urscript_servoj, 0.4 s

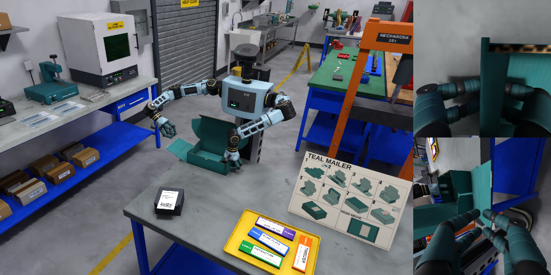R joints 55 69 -56 80 -51 84 -86, 480 -299 90, -2 78 -63, 0 -63 -78, 3, tips 19 -10 130, 19 9 130, -19 8 130, -19 -8 130. L joints 107 26 -126 90 -73 62 -32, 500 126 2, 0 -1 -100, 6 -100 1, 5, tips 19 13 106, 19 -8 104, -19 -9 104, -19 12 105. Torso joints 630. Base. Camera 1651 610 950, -75 -42 -51, -50 86 2
servoj([0.9564, 1.1996, -0.9732, 1.3966, -0.8921, 1.4712, -1.5075]) # right
rq_move(249) # right
set_thumb([0.019, -0.010, 0.130]) # right
set_index([0.019, 0.009, 0.130]) # right
set_middle([-0.019, 0.008, 0.130]) # right
set_ring([-0.019, -0.008, 0.130]) # right
servoj([1.8674, 0.4561, -2.2063, 1.5743, -1.2699, 1.0799, -0.5513]) # left
rq_move(243) # left
set_thumb([0.019, 0.013, 0.106]) # left
set_index([0.019, -0.008, 0.104]) # left
set_middle([-0.019, -0.009, 0.104]) # left
set_ring([-0.019, 0.012, 0.105]) # left
set_torso([0.630])
set_base([0.000, 0.000, 0.0000])

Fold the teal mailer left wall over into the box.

servoj([0.8903, 1.1759, -0.9799, 1.2739, -0.8659, 1.4996, -1.6680]) # right
rq_move(250) # right
set_thumb([0.019, -0.011, 0.131]) # right
set_index([0.019, 0.010, 0.132]) # right
set_middle([-0.019, 0.010, 0.131]) # right
set_ring([-0.019, -0.010, 0.132]) # right
servoj([1.8590, 0.4449, -2.2118, 1.5689, -1.2773, 1.0737, -0.5457]) # left
rq_move(250) # left
set_thumb([0.019, 0.011, 0.104]) # left
set_index([0.019, -0.006, 0.103]) # left
set_middle([-0.019, -0.006, 0.103]) # left
set_ring([-0.019, 0.008, 0.103]) # left
set_base([0.000, 0.000, -0.0003])
